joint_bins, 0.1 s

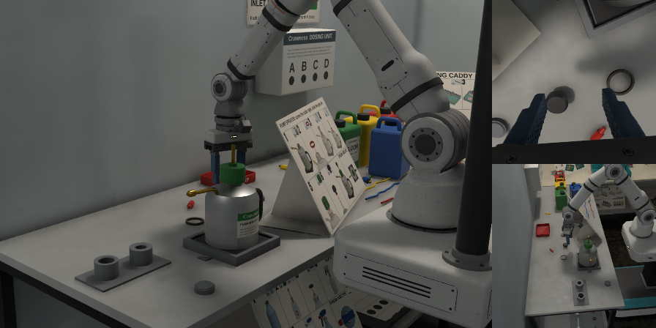R joints -2 33 108 1 39 20, 572 16 875, 0 1 -100, 32 95 0, 58. Torso joints 480. Base. Camera -383 1139 1309, 60 -75 -26, -78 -63 2

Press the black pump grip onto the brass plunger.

132 135 124 128 124 108 134 128 128 128 128
